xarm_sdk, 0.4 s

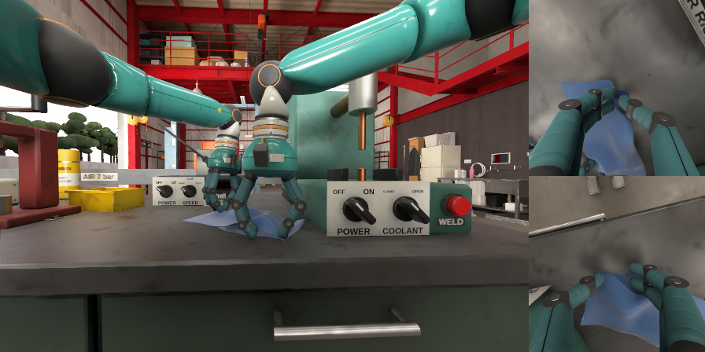R 475 -21 837, 1 2 -100, 16 99 3, 33, tips 0 -26 145, 12 24 147, -12 26 146. L 646 89 844, -8 7 -99, 70 -70 -10, 4, tips 0 10 146, 12 -10 146, -12 -11 147. Camera 179 -4 930, 100 -4 -2, -4 -100 0
right.set_servo_cartesian([474.9, -21.2, 836.8, 178.5, 0.5, 170.6])
right.set_gripper_position(225)
right.move_thumb(0.0, -25.6, 144.9)
right.move_index(11.5, 24.3, 146.5)
right.move_middle(-11.5, 25.6, 146.4)
left.set_servo_cartesian([646.4, 88.8, 844.3, -174.1, 0.5, 45.0])
left.set_gripper_position(26)
left.move_thumb(0.0, 10.5, 145.6)
left.move_index(11.5, -10.2, 146.5)
left.move_middle(-11.5, -10.7, 146.6)

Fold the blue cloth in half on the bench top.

right.set_servo_cartesian([474.8, -22.0, 833.7, 178.5, 0.4, 170.5])
right.set_gripper_position(228)
right.move_thumb(0.0, -26.4, 145.3)
right.move_index(11.5, 24.1, 146.6)
right.move_middle(-11.5, 24.9, 146.9)
left.set_servo_cartesian([646.0, 89.1, 841.3, -174.1, 0.5, 45.0])
left.set_gripper_position(3)
left.move_thumb(0.0, 2.9, 145.8)
left.move_index(11.5, -2.4, 146.5)
left.move_middle(-11.5, -1.9, 146.3)
